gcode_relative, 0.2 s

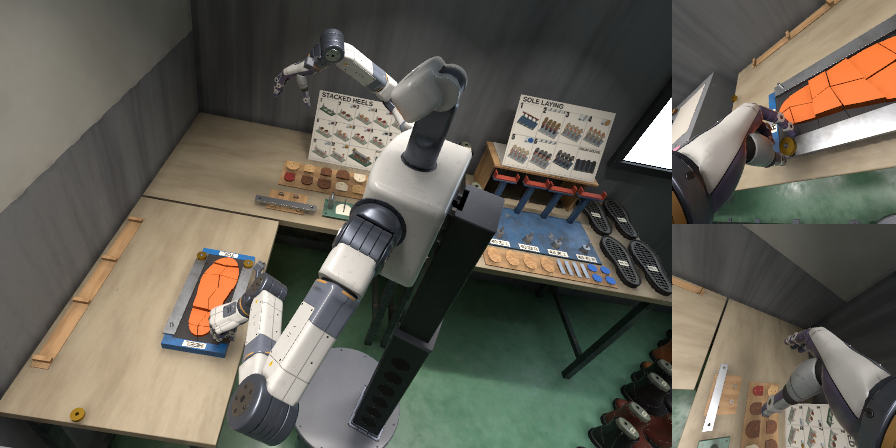R 538 -317 432, 0 0 -100, 100 0 0, 96, tips 15 -12 123, 21 106 124, 4 106 125, -13 107 122, -28 104 102. L 349 295 51, 0 0 -100, -83 -56 0, 7, tips -3 -31 125, 32 -61 125, 7 -45 70, -10 -42 62, -22 -41 56. Camera -39 786 1066, 22 -70 -68, -89 -43 16

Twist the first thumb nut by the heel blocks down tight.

T1 G91 G1 X0.0 Y-0.3 Z0.0
T2 G91 G1 X0.1 Y-0.2 Z0.0 A0.0 B0.0 C0.0 S17.9
T2 M100 (thumb) 10.7 7.0 -0.7
T2 M100 (index) -10.5 -6.4 -0.6
